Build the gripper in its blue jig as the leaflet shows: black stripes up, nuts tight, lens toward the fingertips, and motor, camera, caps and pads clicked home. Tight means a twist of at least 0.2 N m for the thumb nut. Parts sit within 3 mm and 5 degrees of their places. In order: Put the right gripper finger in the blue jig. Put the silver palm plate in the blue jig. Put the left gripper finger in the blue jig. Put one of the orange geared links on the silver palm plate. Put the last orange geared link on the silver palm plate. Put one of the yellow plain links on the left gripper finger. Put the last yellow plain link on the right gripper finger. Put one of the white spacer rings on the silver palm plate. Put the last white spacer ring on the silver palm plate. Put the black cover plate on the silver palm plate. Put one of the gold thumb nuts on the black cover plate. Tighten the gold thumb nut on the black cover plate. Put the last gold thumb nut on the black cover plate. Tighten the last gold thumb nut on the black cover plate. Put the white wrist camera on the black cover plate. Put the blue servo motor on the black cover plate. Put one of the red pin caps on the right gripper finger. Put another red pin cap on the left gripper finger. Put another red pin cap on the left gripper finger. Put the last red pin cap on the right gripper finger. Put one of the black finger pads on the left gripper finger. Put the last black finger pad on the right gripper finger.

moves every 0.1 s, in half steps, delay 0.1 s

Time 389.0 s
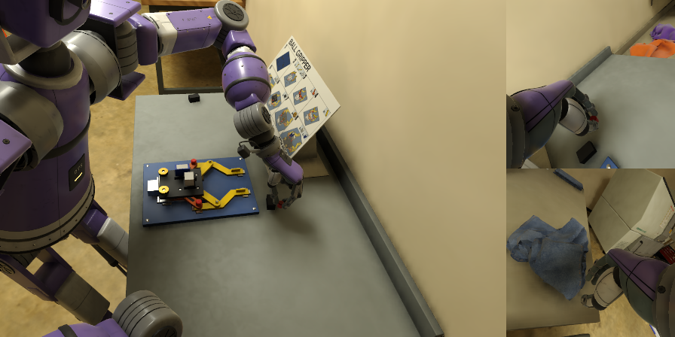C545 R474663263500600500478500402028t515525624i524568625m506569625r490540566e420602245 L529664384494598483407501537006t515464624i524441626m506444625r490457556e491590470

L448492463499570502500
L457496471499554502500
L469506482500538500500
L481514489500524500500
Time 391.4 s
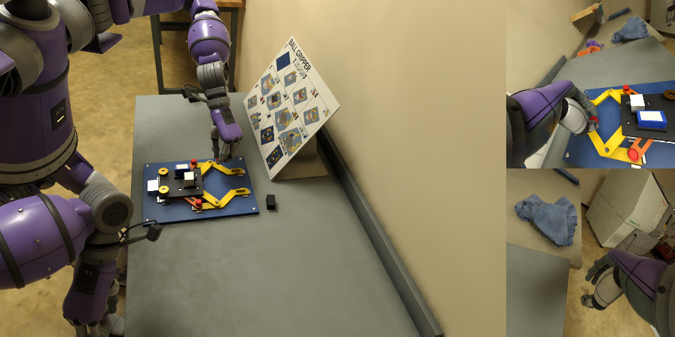C545 R446663312500600500479500402028t515525624i524568625m506569625r490540566e393602293 L489665426487598487434501575006t515464624i524442626m506444625r490457556e464587517

B483518501
B488512500
B493507500
hold
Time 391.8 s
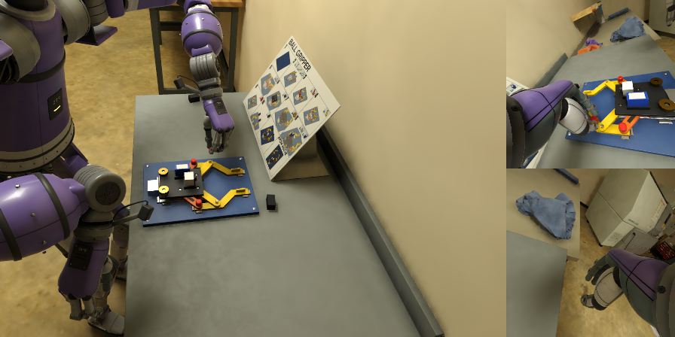C545 R442663320500600500479500402028t515525624i524568625m506569625r490540566e389602301 L485665434487598487434501575006t515464624i524442626m506444625r490457556e459587524

hold
L502512489
L503524485
L499530490
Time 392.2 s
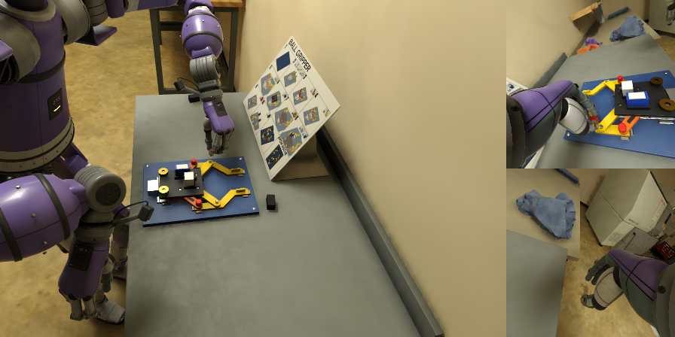C545 R442663319500600500479500402028t515525624i524568625m506569625r490540566e389602300 L486668432486598487434500575006t515464624i524442626m506444625r490457556e461588522

L499528494
L499518497
hold
hold
